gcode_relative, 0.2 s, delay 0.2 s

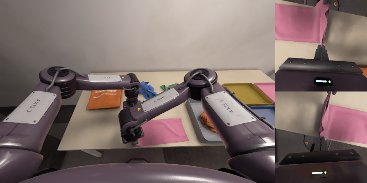R 297 25 124, 14 0 -99, 34 -94 4, 2. L 441 34 126, -20 0 -98, -9 100 2, 2. Base. Head 0 50. Camera 134 0 757, 64 0 -77, 0 -100 0

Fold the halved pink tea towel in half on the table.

T1 G91 G1 X1.0 Y-10.4 Z11.4 A0.5 B-0.1 C-5.1 S1.3
T2 G91 G1 X0.8 Y-11.4 Z10.7 A0.0 B0.0 C0.0 S0.0
